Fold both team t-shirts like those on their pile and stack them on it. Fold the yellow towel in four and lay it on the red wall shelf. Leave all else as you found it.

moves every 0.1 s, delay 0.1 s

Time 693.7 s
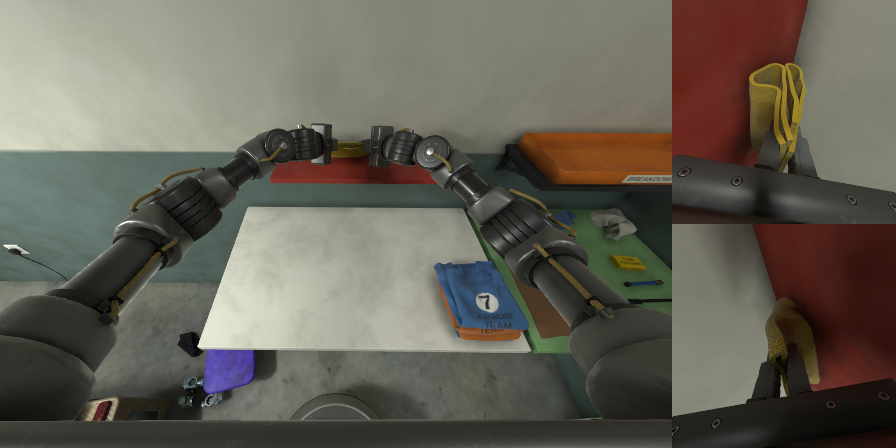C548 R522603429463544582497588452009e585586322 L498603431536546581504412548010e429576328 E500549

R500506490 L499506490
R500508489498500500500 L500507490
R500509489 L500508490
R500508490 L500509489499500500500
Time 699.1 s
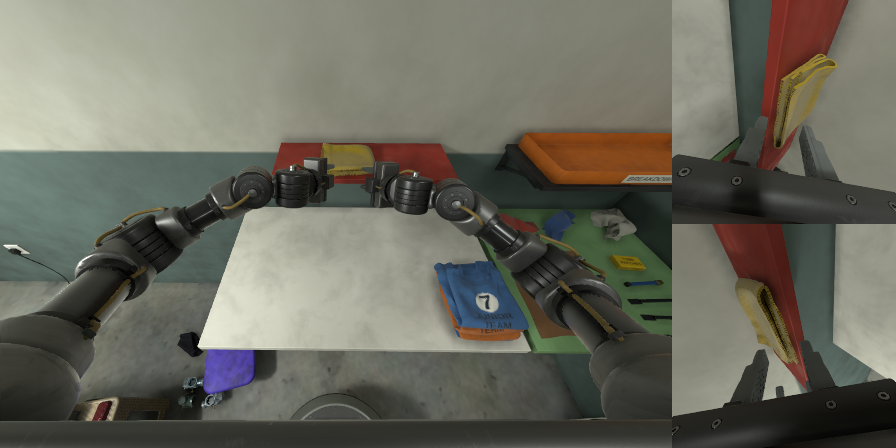C548 R520607392463543582497588452039e602600308 L496606395536546581503412548039e408591319 E500549

hold
hold
R500500500
hold
R501500496501500500505 L498500497501500500505
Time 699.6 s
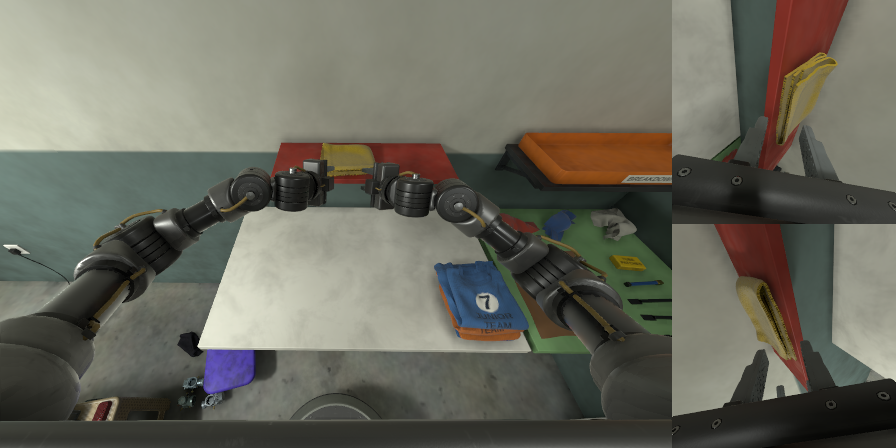C548 R519606390464543582497588452039e602600308 L496606393536546581504412548039e407591318 E500549

R505501491 L495502490
R509502483500500500509 L491504482500500500514
R514503475 L488504475500500500500
R516505470500500500508 L487504471500500500508
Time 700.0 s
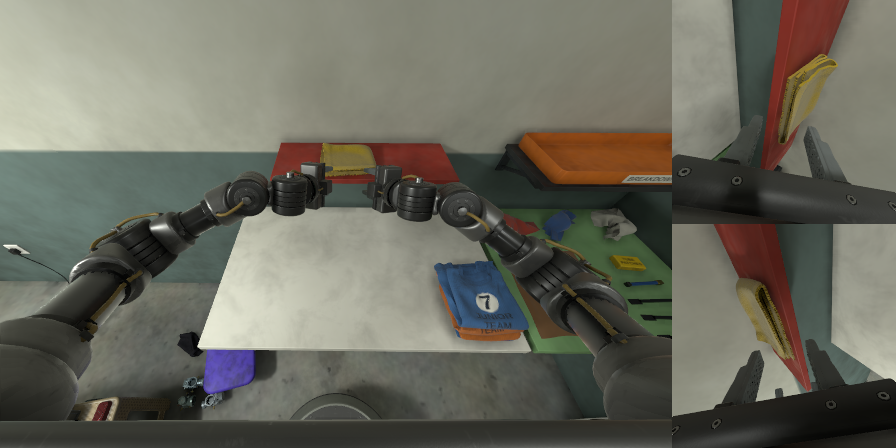C548 R521607387464543583497588453053e605601305 L494607390536545582504412547053e405592316 E500549

R518506468501500500500 L484504470501500500500
R517505469501500500508 L483505469501500500508
R517504469 L483506469e476505485
R516504470500500500509 L483506469500500500509e477504486
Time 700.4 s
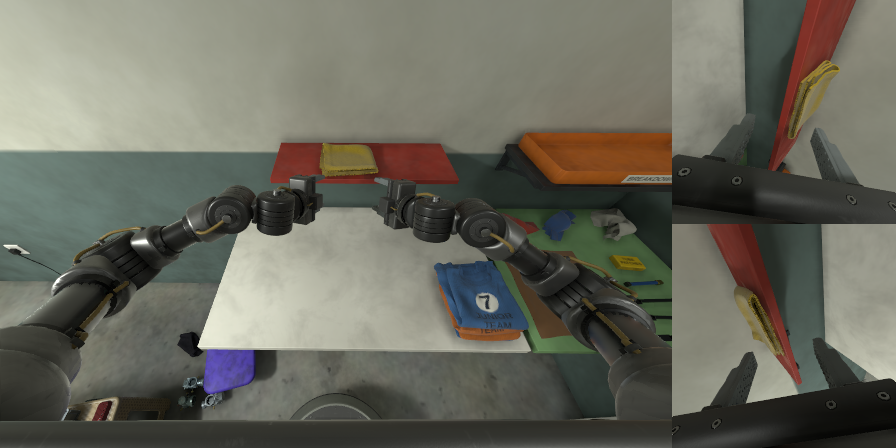C548 R528608376464542583497589454069e613603298 L488608378536544582504411546069e397596311 E500549

R516505469 L482505470
R516506469501500500508 L482505469500500500508
R517505469 L483504470
R516505473501500500504 L486504473501500500504
